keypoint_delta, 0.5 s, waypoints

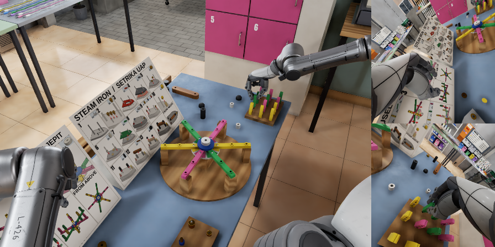R 280 724 1006, 0 100 0, -88 0 48, 6, tips 17 38 134, 27 60 135, 7 61 135, -11 45 63. L -288 560 405, 0 100 0, 7 0 -100, 32, tips 15 -27 134, 25 -75 135, 7 -75 135, -11 -44 71. Base. Camera 804, -1 66 76, 100 2 0

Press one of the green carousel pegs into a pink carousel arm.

R500436499496499502506499497t503524490i497487495m499491495r500501498 L500500500500500505500500496t500501500i500501500m500500500r500500500 B500500500
